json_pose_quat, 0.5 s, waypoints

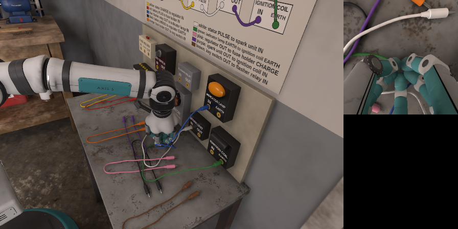R 614 -298 25, 18 17 -97, 74 -67 2, 9, tips 0 -12 147, 12 -4 146, 7 10 147, -7 10 147, -12 -4 147. Base. Camera 216 -711 553, 59 55 -59, 71 -70 5
{"arm": {"position": [0.614, -0.298, 0.025], "rotation": [0.042, -0.906, -0.405, -0.116], "gripper": 0.009, "thumb": [0.000, -0.012, 0.147], "index": [0.012, -0.004, 0.146], "middle": [0.007, 0.010, 0.147], "ring": [-0.007, 0.010, 0.147], "little": [-0.012, -0.004, 0.147]}, "base": [0.000, 0.000, 0.000]}

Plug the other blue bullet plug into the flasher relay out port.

{"arm": {"position": [0.605, -0.296, 0.024], "rotation": [0.043, -0.906, -0.405, -0.115], "gripper": 0.008, "middle": [0.006, 0.010, 0.146], "ring": [-0.007, 0.010, 0.146], "little": [-0.011, -0.003, 0.147]}}
